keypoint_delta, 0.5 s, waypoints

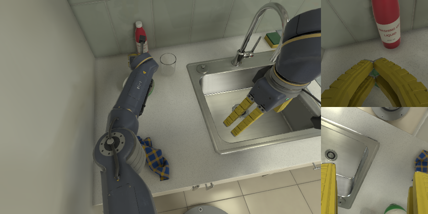R 224 423 213, 0 100 0, -89 0 -46, 110. L -139 614 639, -26 57 78, 96 18 19, 0. Camera 719, -3 86 51, 100 4 0

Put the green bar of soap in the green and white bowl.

R500500500 L500528503503497503503497503
